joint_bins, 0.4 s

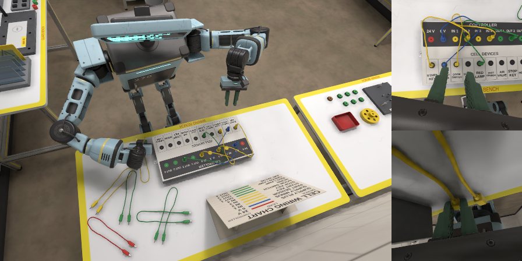R joints 104 41 -94 95 -59 89 -108, 384 -163 16, -65 27 -71, -38 -93 0, 12. L joints 139 65 -83 122 -85 87 -141, 474 266 282, 40 -15 -90, -35 -94 0, 28. Torso joints 381. Base. Camera 894 -157 1056, -40 24 -88, 41 91 7

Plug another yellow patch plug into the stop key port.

132 129 131 130 132 133 131 1 128 128 128 128 128 128 128 64 128 128 128 128
